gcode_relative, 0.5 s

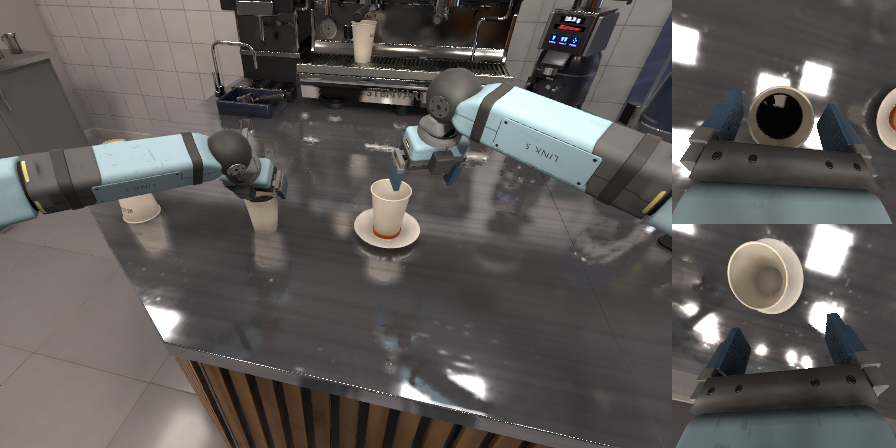R 736 -4 187, 29 13 -95, 41 -91 0, 94. L 746 332 108, 62 4 -79, 7 -100 0, 93. Camera 151 20 518, 76 18 -62, 23 -97 0

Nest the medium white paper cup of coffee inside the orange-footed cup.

T1 G91 G1 X-63.9 Y-90.6 Z20.7
T2 G91 G1 X0.0 Y-0.1 Z0.0 A0.0 B0.0 C0.0 S64.0
